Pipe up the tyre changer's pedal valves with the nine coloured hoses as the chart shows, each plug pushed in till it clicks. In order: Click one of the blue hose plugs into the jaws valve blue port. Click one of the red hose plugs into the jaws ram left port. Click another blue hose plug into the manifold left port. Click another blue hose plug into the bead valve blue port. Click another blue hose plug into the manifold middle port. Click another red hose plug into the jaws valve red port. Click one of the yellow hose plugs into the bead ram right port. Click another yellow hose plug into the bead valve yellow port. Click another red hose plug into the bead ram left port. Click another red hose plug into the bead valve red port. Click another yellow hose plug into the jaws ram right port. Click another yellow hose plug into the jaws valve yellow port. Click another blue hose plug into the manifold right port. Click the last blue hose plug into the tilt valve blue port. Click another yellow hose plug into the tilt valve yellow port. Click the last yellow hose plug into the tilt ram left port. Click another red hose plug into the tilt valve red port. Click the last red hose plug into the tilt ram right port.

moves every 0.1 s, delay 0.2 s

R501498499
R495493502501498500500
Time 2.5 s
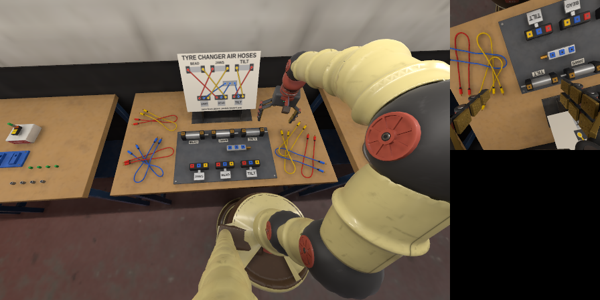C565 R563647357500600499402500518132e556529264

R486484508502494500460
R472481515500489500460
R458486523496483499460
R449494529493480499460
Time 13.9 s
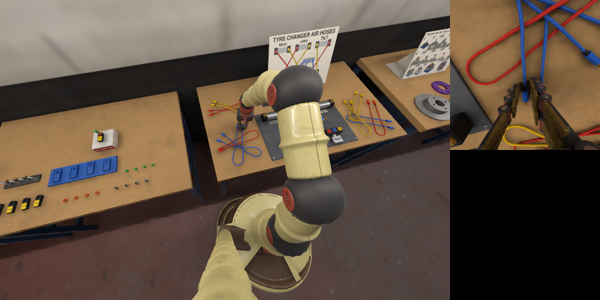C565 R533709387501600510400500505021e544560311

hold
R501499499500500500479
hold
hold
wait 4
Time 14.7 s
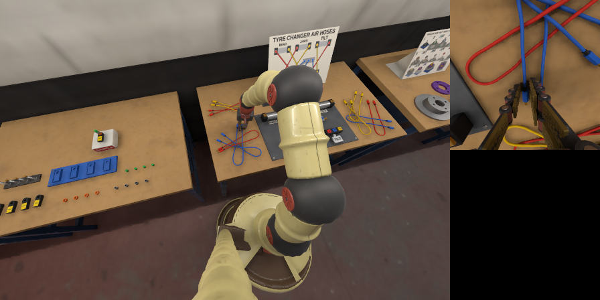C565 R533709387501600510400500505015e544561311

hold
hold
hold
R500496499
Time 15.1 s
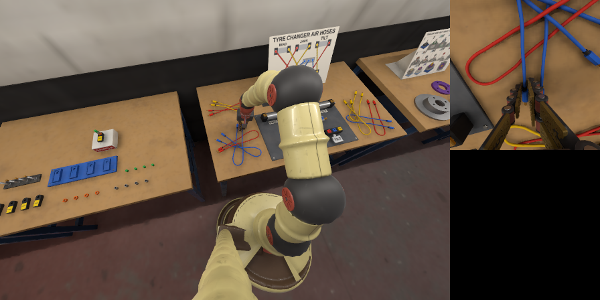C565 R533709387501600510400500505012e544561311

R500493499
R500487499
R501481499
R501474499
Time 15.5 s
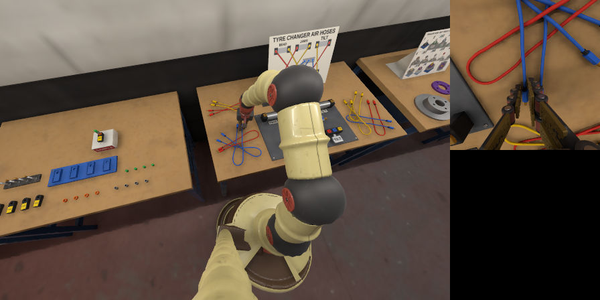C565 R533708386501600510400500505012e544560311

R501468499
R501465499
R501466500
R501474499
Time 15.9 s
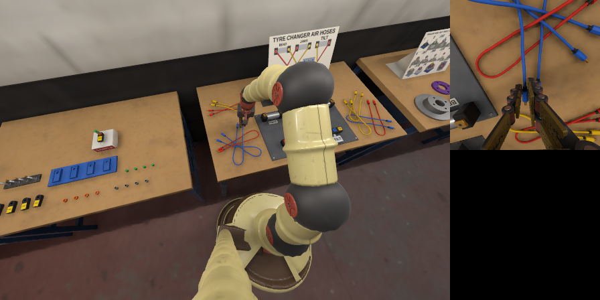C565 R533698387501599510400500505012e544555306

hold
hold
R500499500
hold
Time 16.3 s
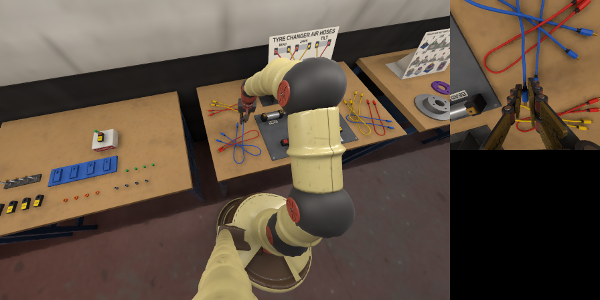C565 R533690387501600510400500505012e545550302

hold
hold
R501498498
hold
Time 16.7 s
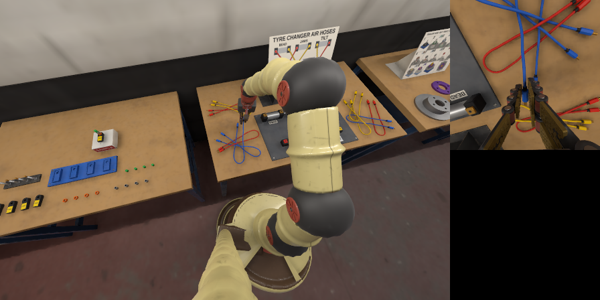C565 R533690387501600510400500505012e545551302

hold
R500480497502501501500
R499461495504503503500
R496441491505506507500
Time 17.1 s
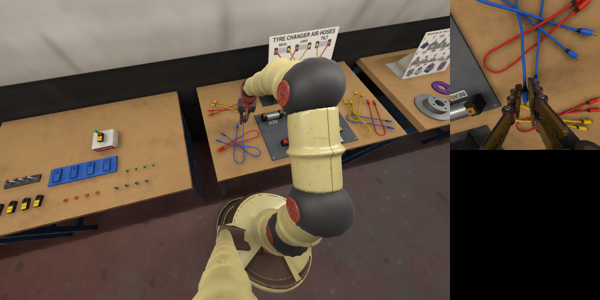C565 R533690387501600510400500505012e545551302

R495436485504509510500
R493430483504511512500
R491429482504512514500
R490429481503513516500
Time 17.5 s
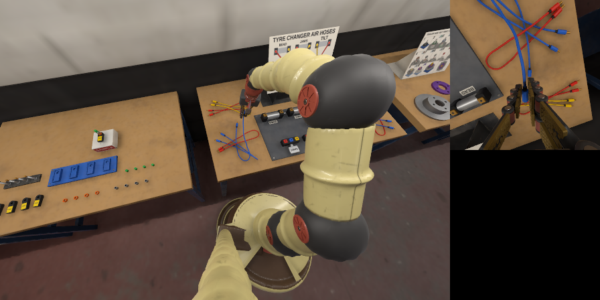C565 R531667383492598517402490515012e548540288

R490429481503513518500
R490428481503512518500
R491428480504511519500
R495429478504513521500
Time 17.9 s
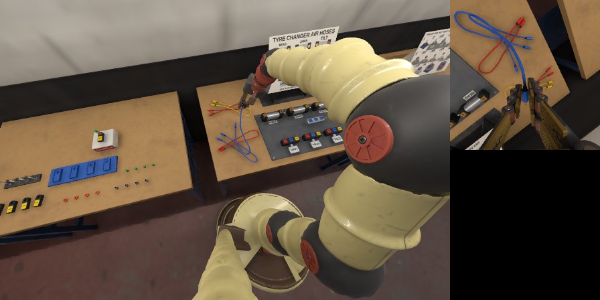C565 R527640376475593526410468530012e552530266

R503436477502515523500
R525466479496520525500
R547502483489525526500
R560529488486527526500
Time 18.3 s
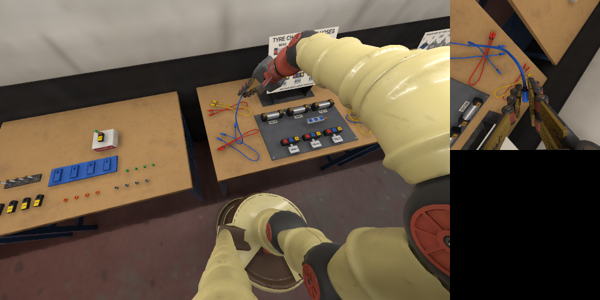C565 R526613368456582537430443544012e554526245

R562537490485528525500
R561540488486528524500
R561539487488529525500
R561539487490529525500
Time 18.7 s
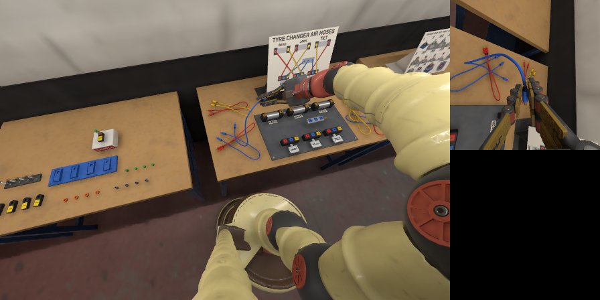C565 R548624364443571542475437573012e556527245

R561540487491529525500e534511530
R562540489492529526500e540514530
R562540489494530526500e546518527
R562540489496531526500e549523524
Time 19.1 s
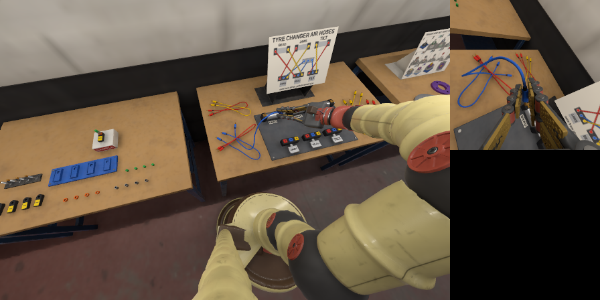C565 R572640359440557557527447581012e565531255

R561539489497531525500
R561540489499530524500
R561540489500529522500
R560541490501528519500
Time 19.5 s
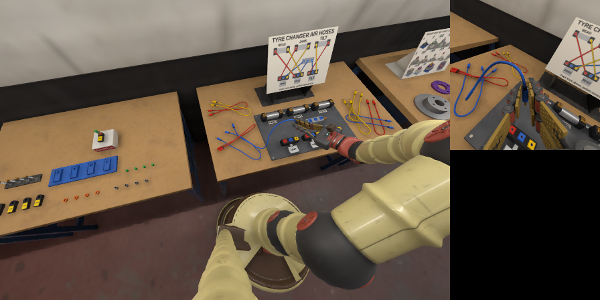C565 R593653356448542575568467566012e584539264

R556540492501525517500
R544540496501519513500
R530540502501513509500
R516535507500507506500
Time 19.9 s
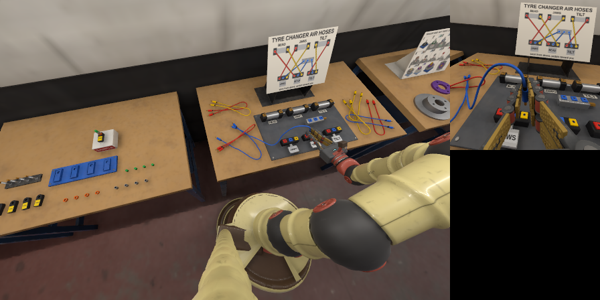C565 R619671352471528591594492533012e604553269

R506529508499503504500
R501516505
R499506501
R499499499
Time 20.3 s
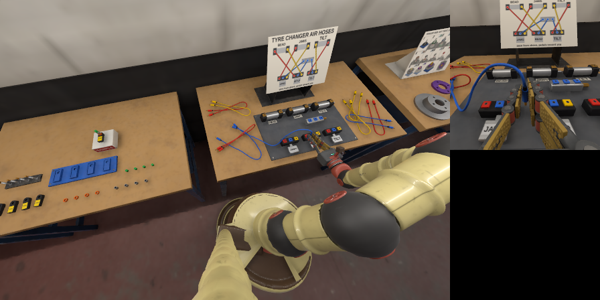C565 R626685354476526594597499525012e615566273

hold
hold
hold
hold
R498499500
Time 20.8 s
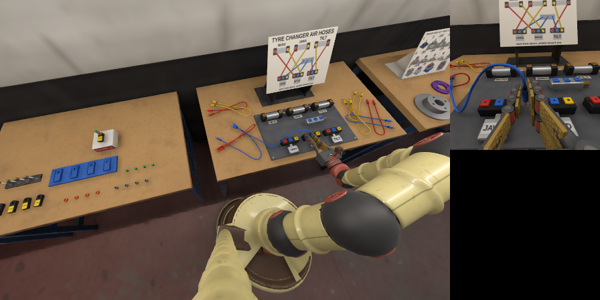C565 R626686355476526594597499525012e616567274

hold
R498498499
hold
hold
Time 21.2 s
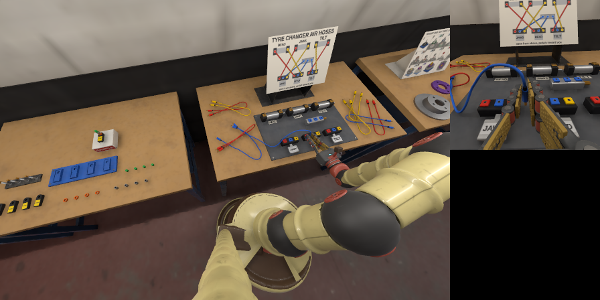C565 R626686355476526594597499525012e616568275

hold
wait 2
R480499497
R462500495
R454503494
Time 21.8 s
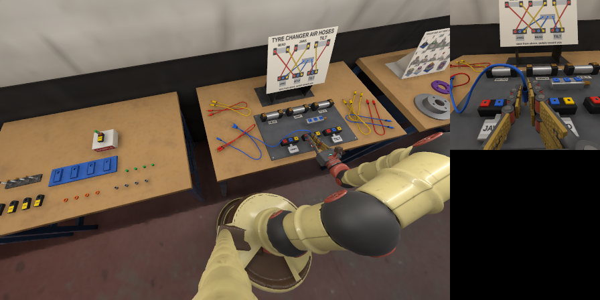C565 R625686355476526594597499525012e616567274

R460505496
R474507502
R485507508
R493505511
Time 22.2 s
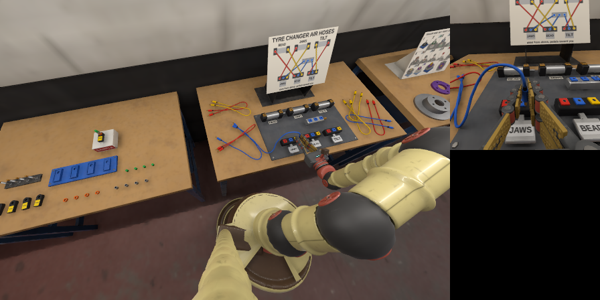C565 R610688353477526594597499524012e611566277

R495503511
R496501507
R497500503
hold
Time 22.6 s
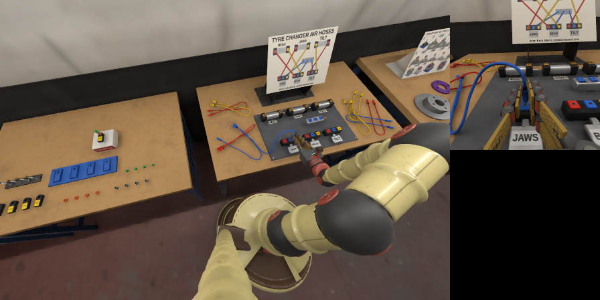C565 R607690358476526593597499525012e609569281

R499499499
hold
hold
hold
hold
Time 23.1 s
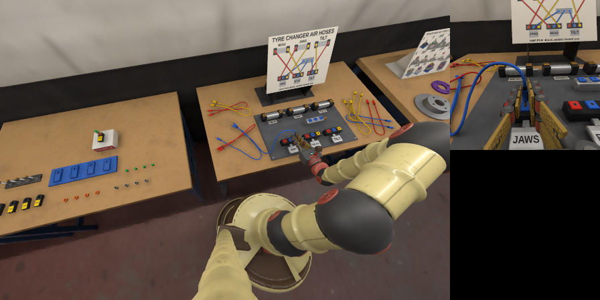C565 R607691358476526594597499525012e609570282

hold
R498498499
hold
hold
R499498499
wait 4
R499500499
R499501499
R499502499
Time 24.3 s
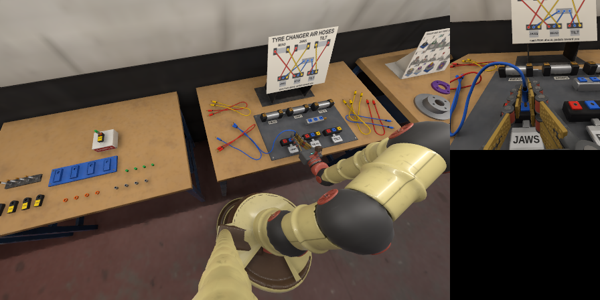C565 R606691358476526594597499525012e609569282

R499502499
R499502499
R499501499
R499501499
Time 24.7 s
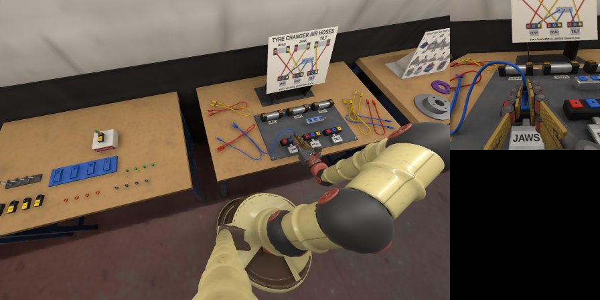C565 R606692358476526594597499525012e610571282

hold
hold
hold
R499500498
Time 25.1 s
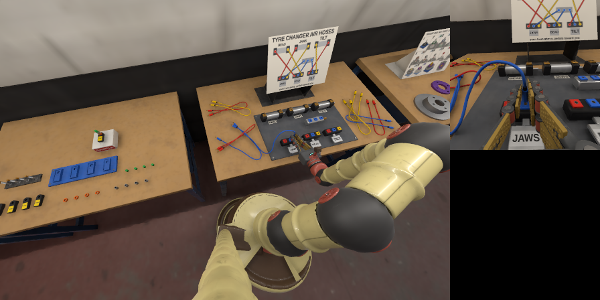C565 R607693358476526594597499525012e611571283

R499501498
hold
hold
hold
R499503499
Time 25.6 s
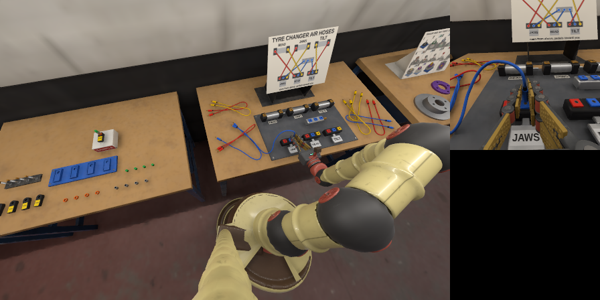C565 R607693358476525594597499525012e611572283

R499507499
R499510499
R499510499
R499508499
hold
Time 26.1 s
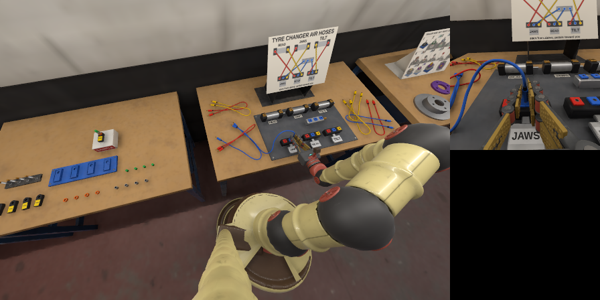C565 R607695359476525594597499525012e612574284

hold
R499502499
R499499499
R499498499
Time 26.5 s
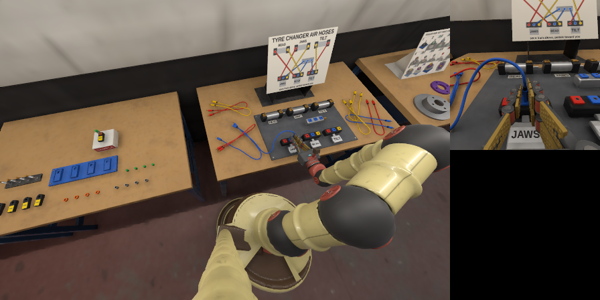C565 R607695359476524594597499525011e613575285

R499497498
hold
hold
R499498499
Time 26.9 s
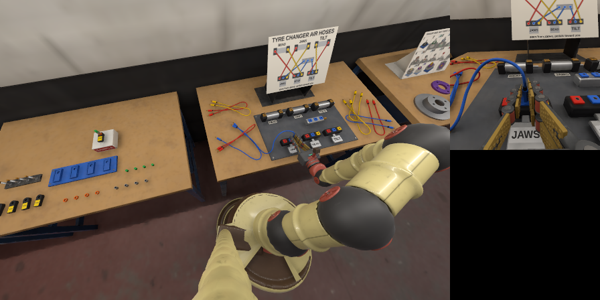C565 R607695358476526594597499525011e612574284

R499498499500500500514
R499499499500500500509
hold
hold
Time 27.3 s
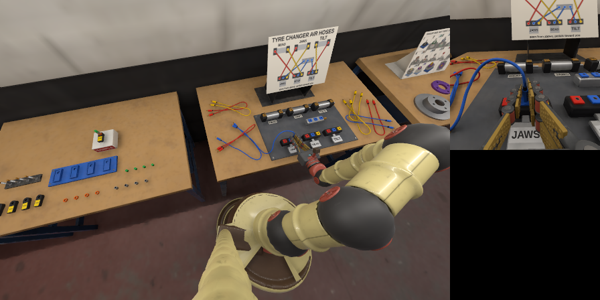C565 R606695358476526594597499525011e612574284

hold
hold
R499498498
R501496493
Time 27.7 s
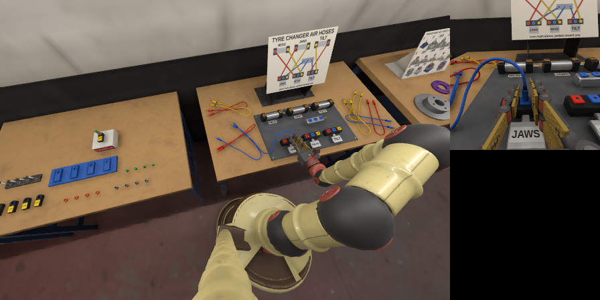C565 R606695358476526594597499525021e612574284

R502493486
R502482480501502499500
R500469478501503498504
R495453478502501493500
